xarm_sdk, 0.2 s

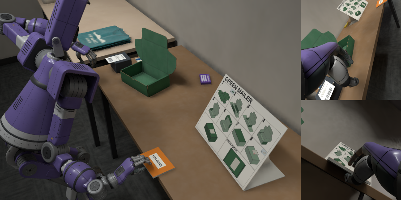R 219 -487 788, 90 -11 -43, 42 -5 90, 27, tips 16 28 123, 21 68 124, 4 72 124, -12 77 121. L 337 269 923, 19 -5 -98, -52 84 -15, 44, tips 15 -18 124, 21 -76 126, 4 -77 125, -13 -77 122. Base. Camera -263 -1363 1818, 43 70 -57, 83 -56 -7
right.set_servo_cartesian([218.8, -486.7, 787.7, 115.2, 0.0, 82.8])
right.set_gripper_position(240)
right.move_thumb(15.8, 28.2, 122.9)
right.move_index(21.1, 68.4, 124.4)
right.move_middle(4.1, 72.3, 124.4)
right.move_ring(-12.4, 76.8, 121.4)
left.set_servo_cartesian([337.1, 269.4, 923.0, -171.5, 7.8, -147.4])
left.set_gripper_position(388)
left.move_thumb(15.1, -17.6, 124.2)
left.move_index(21.0, -76.1, 125.7)
left.move_middle(4.3, -76.8, 125.1)
left.move_ring(-12.9, -76.9, 121.8)
base.move(0.0, 0.0, 0.0)

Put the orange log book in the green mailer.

right.set_servo_cartesian([227.6, -487.6, 786.2, 109.6, 0.3, 82.8])
right.set_gripper_position(393)
right.move_thumb(14.5, 16.9, 124.4)
right.move_index(21.1, 76.5, 125.9)
right.move_middle(4.3, 76.4, 125.6)
right.move_ring(-12.4, 76.7, 121.4)
left.set_servo_cartesian([337.2, 269.4, 922.7, -171.5, 7.8, -147.4])
left.move_thumb(15.0, -17.2, 124.2)
left.move_index(21.0, -76.5, 125.7)
left.move_middle(4.3, -77.1, 125.1)
left.move_ring(-12.9, -76.8, 121.8)
